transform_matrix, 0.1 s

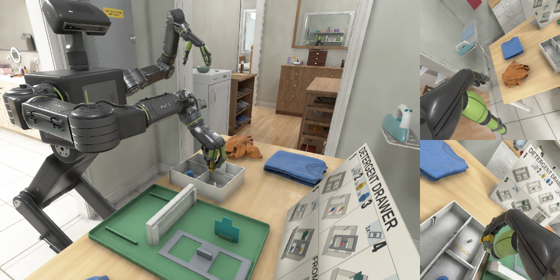R 525 -19 117, -1 0 -100, 99 -16 0, 9, tips 15 35 124, 24 57 125, 7 60 126, -10 43 56, -22 42 51. L 299 421 394, 0 0 -100, -100 0 0, 96, tips 15 12 123, 21 -106 124, 4 -106 125, -13 -107 122, -28 -104 102. Base. Camera 720 -675 487, -28 88 -39, 95 31 2
right matrix: 0.163 0.987 -0.006 0.525 0.987 -0.163 -0.004 -0.019 -0.005 -0.005 -1.000 0.117; gripper: 0.009; thumb: 0.015 0.035 0.124; index: 0.024 0.057 0.125; middle: 0.007 0.060 0.126; ring: -0.010 0.043 0.056; little: -0.022 0.042 0.051
left matrix: -0.002 -1.000 -0.002 0.299 -1.000 0.002 -0.001 0.421 0.001 0.002 -1.000 0.394; gripper: 0.096; thumb: 0.015 0.012 0.123; index: 0.021 -0.106 0.124; middle: 0.004 -0.106 0.125; ring: -0.013 -0.107 0.122; little: -0.028 -0.104 0.102
base: 0.000 0.000 0.000

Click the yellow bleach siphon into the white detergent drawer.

right matrix: 0.257 0.966 -0.005 0.531 0.966 -0.257 0.004 -0.008 0.003 -0.006 -1.000 0.099; gripper: 0.000; thumb: 0.016 0.045 0.121; index: 0.023 0.053 0.123; middle: 0.006 0.054 0.123; ring: -0.011 0.043 0.056; little: -0.021 0.041 0.051
left matrix: -0.002 -1.000 -0.002 0.299 -1.000 0.002 -0.001 0.420 0.001 0.002 -1.000 0.394
